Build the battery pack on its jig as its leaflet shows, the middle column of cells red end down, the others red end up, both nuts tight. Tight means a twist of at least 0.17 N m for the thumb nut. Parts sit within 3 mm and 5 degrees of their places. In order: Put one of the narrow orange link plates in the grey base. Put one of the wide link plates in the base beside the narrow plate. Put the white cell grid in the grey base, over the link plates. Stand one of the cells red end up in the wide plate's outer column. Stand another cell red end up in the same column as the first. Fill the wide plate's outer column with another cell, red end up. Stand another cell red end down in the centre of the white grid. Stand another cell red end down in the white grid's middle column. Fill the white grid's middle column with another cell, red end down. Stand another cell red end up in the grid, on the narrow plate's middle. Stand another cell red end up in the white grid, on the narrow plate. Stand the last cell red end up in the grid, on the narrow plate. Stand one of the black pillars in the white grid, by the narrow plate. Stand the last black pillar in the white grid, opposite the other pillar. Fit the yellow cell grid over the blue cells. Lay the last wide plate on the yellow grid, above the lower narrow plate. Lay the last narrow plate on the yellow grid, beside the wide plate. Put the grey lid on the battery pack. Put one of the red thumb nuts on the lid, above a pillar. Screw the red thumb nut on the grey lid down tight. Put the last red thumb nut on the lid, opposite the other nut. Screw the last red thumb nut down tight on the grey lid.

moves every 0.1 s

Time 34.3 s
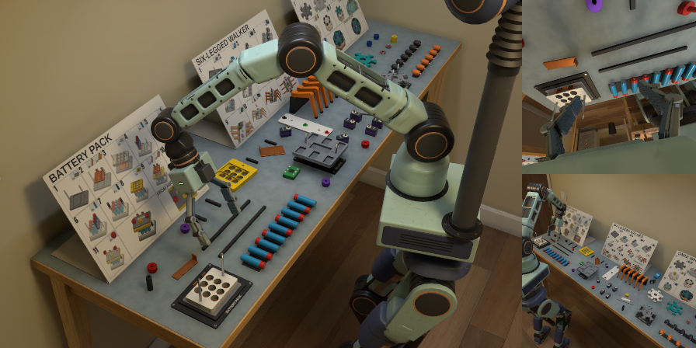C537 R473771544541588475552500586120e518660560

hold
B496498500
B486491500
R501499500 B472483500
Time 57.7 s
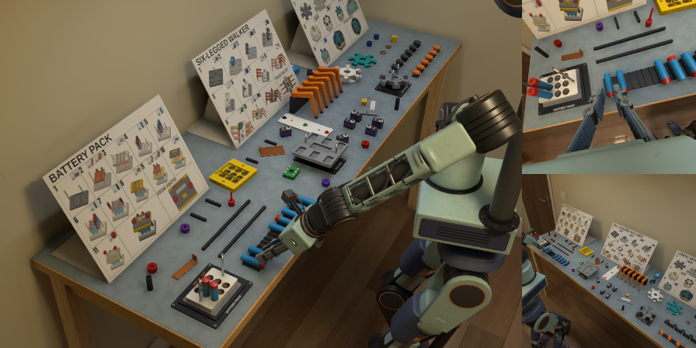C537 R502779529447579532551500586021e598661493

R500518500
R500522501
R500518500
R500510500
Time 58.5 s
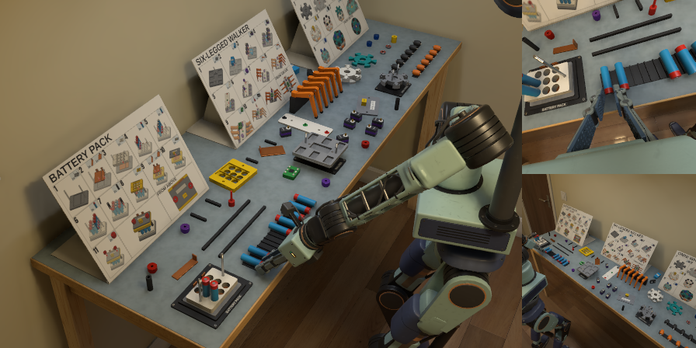C537 R502788530447579532551500586021e594667490

hold
hold
hold
hold
hold
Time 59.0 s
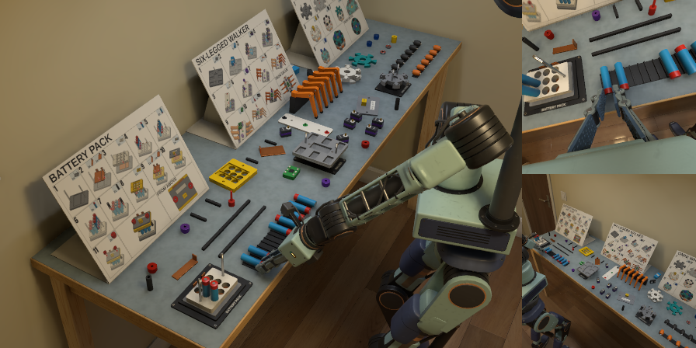C537 R502788530447579532551500586017e594667490

R500492500
R500482500
R500470500499501500500
R498462499497502498500
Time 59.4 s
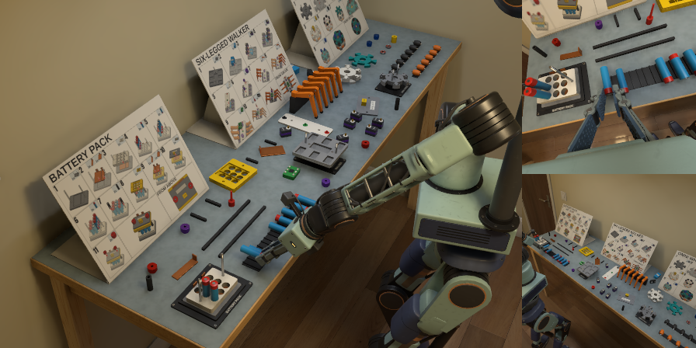C537 R502778529448580531552501586017e597661493

R494463497494503495500
R490469496491505493500e485464536
R486477495489506492500e476468540
R484480494487506490500e471474542
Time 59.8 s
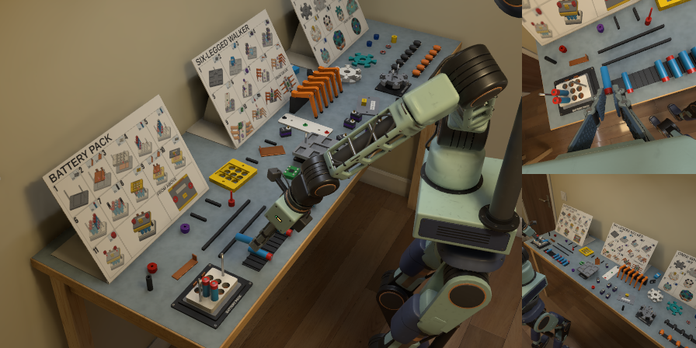C537 R497766527459589522559507581017e592646508

R484481493485506489500e471479541
R484481492485507490500e472485537
R484481493485507490500e474491532
R484481493485507490500
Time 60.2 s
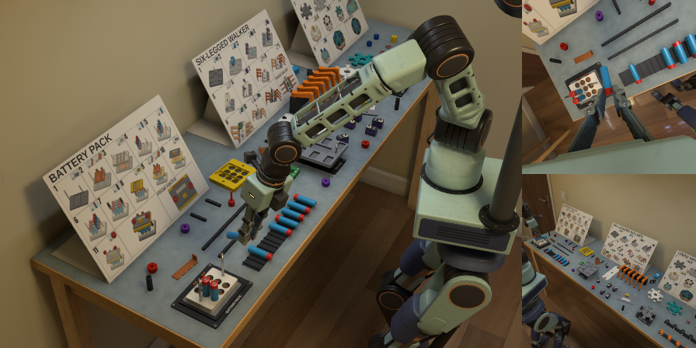C537 R490757524476597505568513572017e580640523

R484481492485506490500
R484482492485506490500
R484484492485507489500
R484486493485507489500
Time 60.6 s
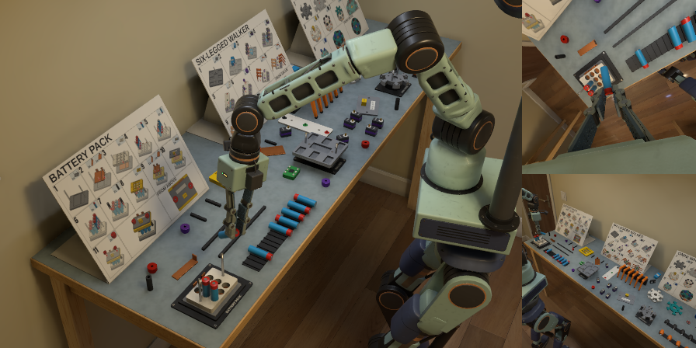C537 R483750520492599485578516561017e569641532

R484490493485507490500
R484493492484507490500
R484496492485507490500
R483497492485507490500
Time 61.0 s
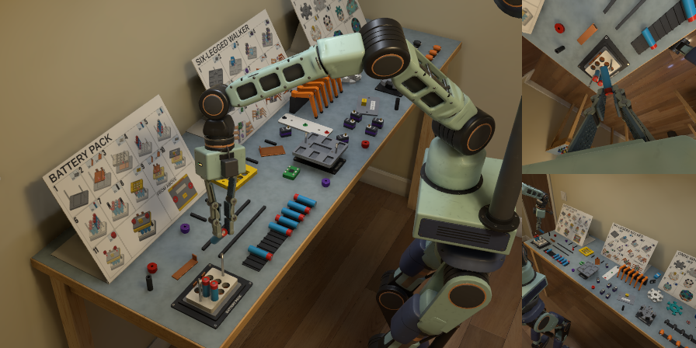C537 R476747517504593464586515549017e556648538

R484497492485507490500
R484497493485507490500
R484498493485507489500
R484498492485507489500
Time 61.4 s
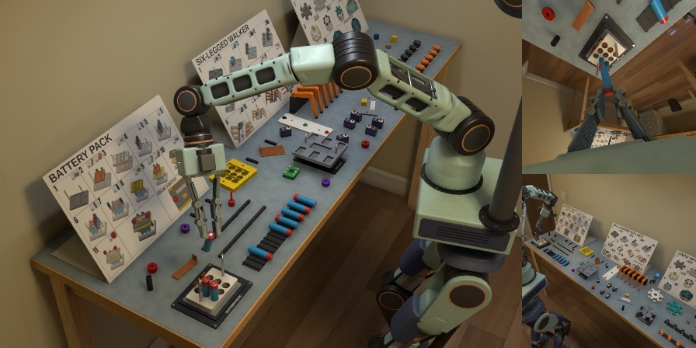C537 R469745514514582444592509537017e544659546

R484497492485507490500
R484498493485507490500
R486503494486507491500
R488511495489505493500
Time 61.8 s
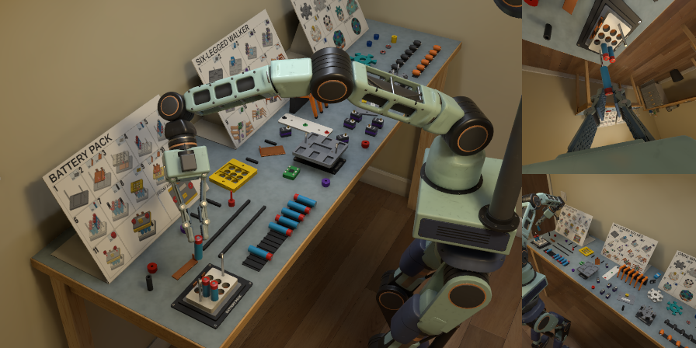C537 R462746511519566427596502526017e534672554

R493523496493504496500
R496534498496502498500
R498540499
R499539500e493522497
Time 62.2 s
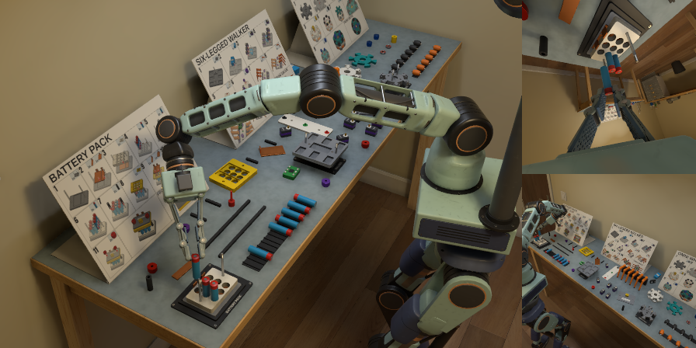C537 R461760510519561423597500524017e529683557

R500530499
R500518499
R500509501
hold
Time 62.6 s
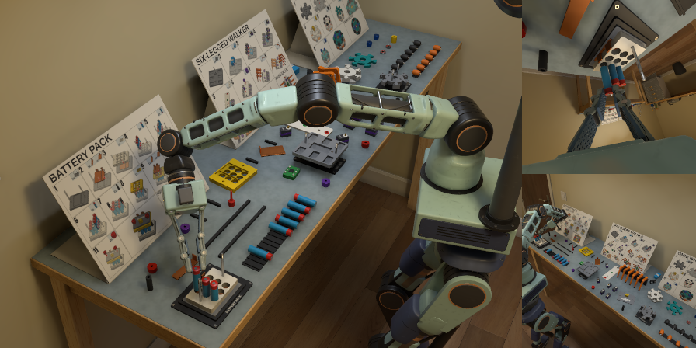C537 R461767510519561423597501524017e528689557

hold
hold
R501501500
R501503500
R500505500
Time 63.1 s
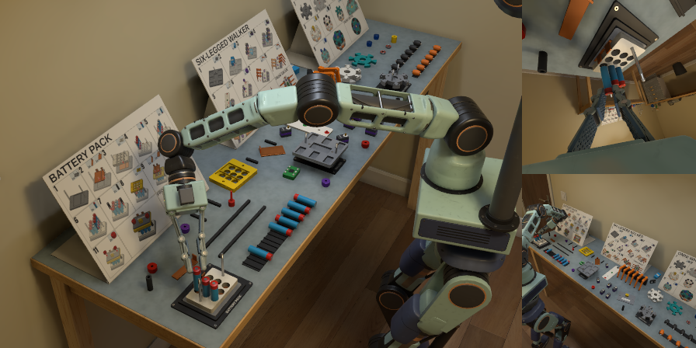C537 R461768510519561423597501524017e528688557

R500507500
R500508501
R501509501
R500508500
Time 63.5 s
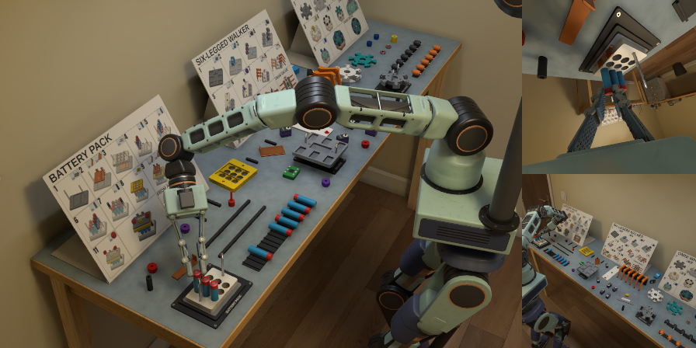C537 R461771510519561423597501524017e527691557

R500506500
hold
hold
hold
